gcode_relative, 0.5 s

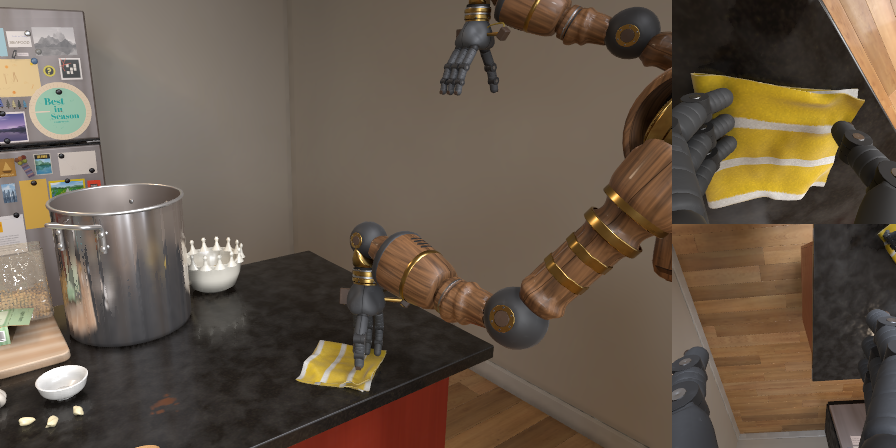R 666 15 1461, 0 0 -100, 0 100 0, 126, tips 0 -75 145, 23 74 147, 0 74 147, -23 74 147. L 541 427 946, -17 17 -97, -67 71 24, 82, tips 0 50 145, 23 -49 146, 0 -50 147, -23 -49 147. Camera -248 1031 1514, 79 -54 -28, -56 -83 0

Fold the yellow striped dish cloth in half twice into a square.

T1 G91 G1 X-0.3 Y0.3 Z0.1
T2 G91 G1 X-10.2 Y2.8 Z-2.1 A-3.1 B-2.8 C5.6 S103.1
T2 M100 (thumb) 0.0 6.8 0.1
T2 M100 (index) 0.0 -10.5 -0.7
T2 M100 (middle) 0.0 -6.6 -0.4
T2 M100 (ring) 0.0 -6.5 -0.1
